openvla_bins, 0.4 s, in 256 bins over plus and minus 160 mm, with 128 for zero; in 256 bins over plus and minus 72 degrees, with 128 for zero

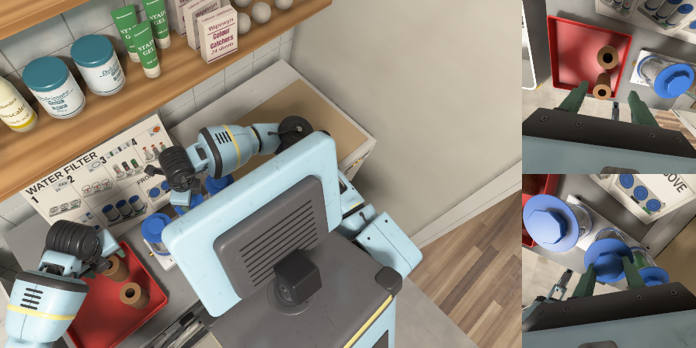R -210 73 1029, -6 45 89, 5 -89 45, 46. L -390 225 903, -6 45 89, 76 -56 33, 72. Base. Camera 1164, 6 -45 -89

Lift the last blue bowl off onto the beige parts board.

129 118 109 128 128 128 83 128 128 128 128 128 128 168 128 128 128
